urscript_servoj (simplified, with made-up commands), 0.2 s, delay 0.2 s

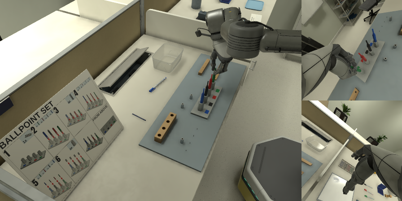R joints 63 76 -30 103 -105 89 -142, 604 -319 417, 0 0 -100, 100 0 0, 104, tips 9 -10 133, 25 112 135, 7 113 135, -11 113 131. L joints 81 38 -83 98 106 -98 -135, 570 115 135, 13 -8 -99, 85 -50 15, 6, tips 16 -38 134, 26 -62 136, 6 -57 134, -11 -46 60. Torso joints 716. Base. Camera 394 1125 865, 33 -65 -69, -89 -46 1
right: servoj([1.0982, 1.3299, -0.5169, 1.8045, -1.8393, 1.5475, -2.4866])
right: rq_move(0)
right: set_thumb([0.009, -0.010, 0.133])
right: set_index([0.025, 0.112, 0.135])
right: set_middle([0.007, 0.113, 0.135])
right: set_ring([-0.011, 0.113, 0.131])
left: servoj([1.4069, 0.6580, -1.4483, 1.7065, 1.8473, -1.7092, -2.3563])
left: rq_move(241)
left: set_thumb([0.016, -0.038, 0.134])
left: set_index([0.026, -0.062, 0.136])
left: set_middle([0.006, -0.057, 0.134])
left: set_ring([-0.011, -0.046, 0.060])
set_torso([0.716])
set_base([0.000, 0.000, 0.0000])

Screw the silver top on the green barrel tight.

right: servoj([1.0998, 1.3291, -0.5173, 1.8043, -1.8395, 1.5489, -2.4862])
left: servoj([1.3691, 0.7136, -1.4049, 1.6640, 1.9579, -1.5498, -1.9226])
left: rq_move(200)
left: set_thumb([0.016, -0.032, 0.134])
left: set_index([0.026, -0.069, 0.136])
left: set_middle([0.006, -0.070, 0.135])
left: set_ring([-0.011, -0.045, 0.067])
set_base([0.000, 0.000, 0.0004])
